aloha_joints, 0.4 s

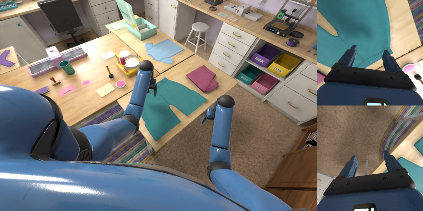R joints -4 15 95 0 -110 -6, 519 -182 86, 0 0 -100, -18 98 0, 77. L joints 4 27 85 0 -112 4, 585 249 131, 0 0 -100, -14 99 0, 77. Torso joints 673. Base. Head 18 58. Camera 96 21 825, 50 16 -85, 31 -95 0
[0.067, 0.471, 1.480, 0.000, -1.953, 0.069, 0.82, -0.078, 0.261, 1.657, -0.002, -1.922, -0.106, 0.82, 0.673, 0.000, 0.000, 0.000, 0.315, 1.012]

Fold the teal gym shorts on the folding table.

[0.101, 0.470, 1.429, -0.001, -1.898, 0.148, 0.76, -0.267, 0.250, 1.651, -0.001, -1.905, -0.063, 0.76, 0.673, 0.000, 0.000, 0.000, 0.316, 1.012]
